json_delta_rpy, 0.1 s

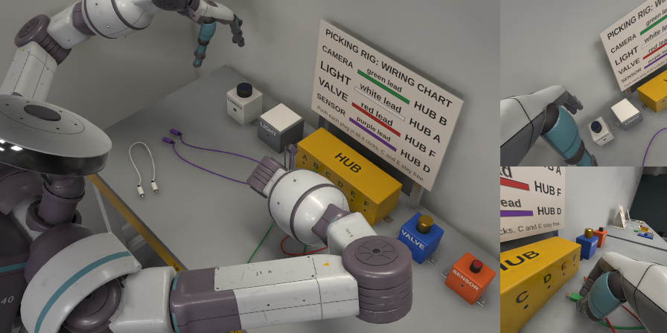R 716 -214 22, 42 4 -91, 25 -97 8, 0, tips 22 43 153, 24 71 155, 9 56 78. L 723 242 305, 0 0 -100, -100 0 0, 119, tips 22 14 152, 30 -130 154, 6 -130 154. Base. Camera -36 -740 1209, 45 50 -74, 75 -66 0

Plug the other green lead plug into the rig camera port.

{"right": {"position": {"x": -0.2, "y": 0.1, "z": 6.0}}}
